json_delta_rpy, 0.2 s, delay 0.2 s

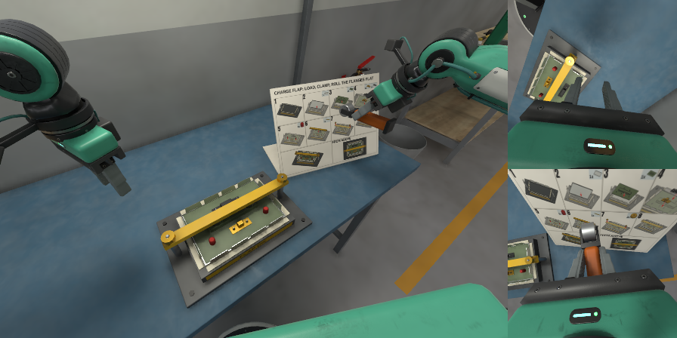R 586 -403 1101, 48 20 -85, 39 -92 0, 28. L 422 197 1112, 0 0 -100, 65 76 0, 41. Base. Head -10 45. Camera 135 -16 1396, 69 -12 -71, -17 -98 0

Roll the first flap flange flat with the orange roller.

{"right": {"position": {"x": 1.6, "y": 36.4, "z": 9.0}, "rotation": {"roll": -0.6, "pitch": 0.7, "yaw": 14.5}, "grip": 0.00}}
